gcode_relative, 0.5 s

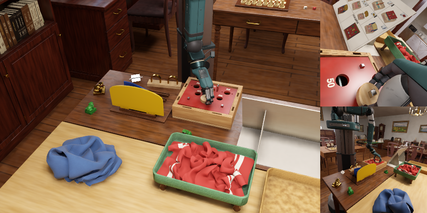R 40 474 86, -5 2 -100, 6 100 2, 44, tips 16 15 124, 21 74 126, 4 74 126. Base. Camera 552 1537 972, -21 -76 -62, -95 31 -5

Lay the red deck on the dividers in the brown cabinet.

G91 G1 X-1.2 Y-0.5 Z-8.2 A0.0 B0.0 C0.0 S29.3
M100 (thumb) -2.4 -11.6 2.9
M100 (index) 0.7 7.2 1.4
M100 (middle) -0.5 4.2 0.8
